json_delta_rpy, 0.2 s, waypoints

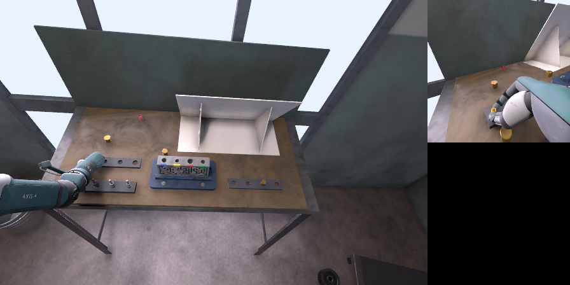R 676 22 887, 50 50 -71, 71 -70 0, 0, tips 15 34 124, 16 55 125, 6 44 73. Base. Camera 230 -362 1638, 59 -8 -80, -1 -100 9

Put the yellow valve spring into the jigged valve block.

{"arm": {"rotation": {"roll": -0.1, "pitch": -0.1, "yaw": -0.7}, "thumb": {"thumb_x": 1.0, "thumb_y": 10.6, "thumb_z": -2.8}, "index": {"index_x": 1.7, "index_y": -8.9, "index_z": -2.8}, "middle": {"middle_x": 0.0, "middle_y": 0.0, "middle_z": -3.0}}}
